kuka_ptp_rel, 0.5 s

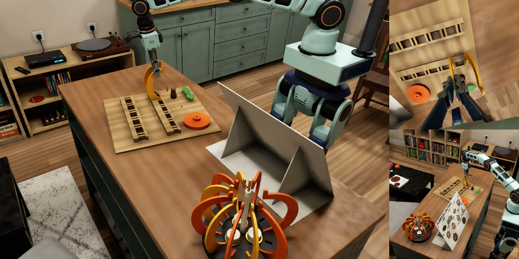R joints 31 70 -4 36 1 81 -20, 578 -369 162, -13 3 -99, -23 -97 0, 5. Torso joints 458. Base. Camera 1103 730 716, -45 -68 -58, -84 55 0

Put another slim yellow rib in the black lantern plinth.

PTP_REL {A1 -1.29, A2 -5.57, A3 0.43, A4 5.31, A5 -0.54, A6 -0.24, A7 -1.89}
GRIP(0.0)
